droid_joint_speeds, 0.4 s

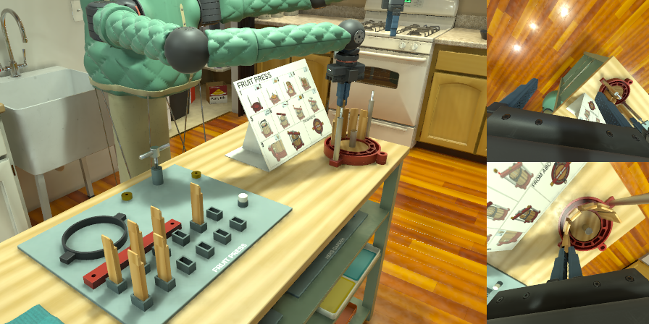R joints 89 17 -89 84 -91 91 -83, 841 80 195, 0 0 -100, 51 86 -1, 5. L joints 98 61 -82 91 94 -104 61, 810 492 363, 0 0 -100, 51 -86 0, 110. Torso joints 699. Base. Camera 1396 -1097 615, -57 69 -45, 77 63 0

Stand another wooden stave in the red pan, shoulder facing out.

[-0.06, 0.00, -0.04, 0.00, -0.05, -0.06, 0.00, 1.00, 0.00, 0.00, 0.00, 0.00, 0.00, 0.00, 0.00, 0.00, 0.000, 0.000, 0.000, 0.000]
